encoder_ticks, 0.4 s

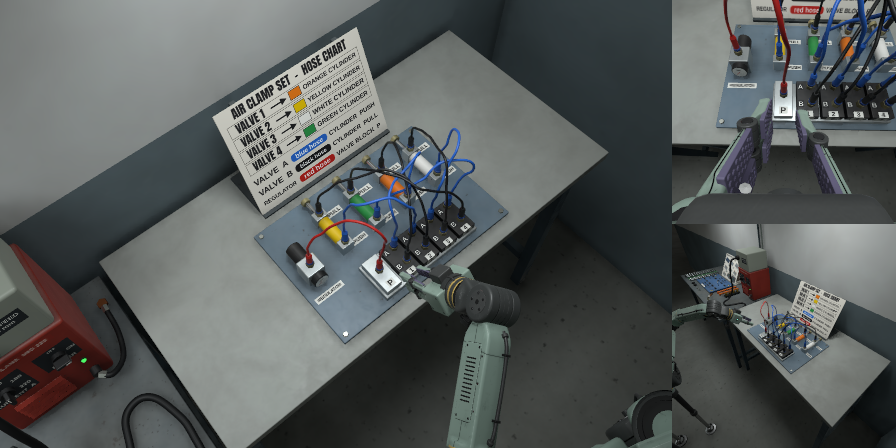R joints -100 96 61 126 -78 -80 -50, 662 266 1049, 66 24 -71, 35 -94 1, 26. Torso joints 620. Base. Camera 185 543 2236, 48 -12 -87, -32 -95 -5
915,3137,2743,3483,1158,1141,1479,26,620,0,0,2048

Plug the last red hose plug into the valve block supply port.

918,3139,2742,3480,1155,1139,1479,26,620,0,0,2048
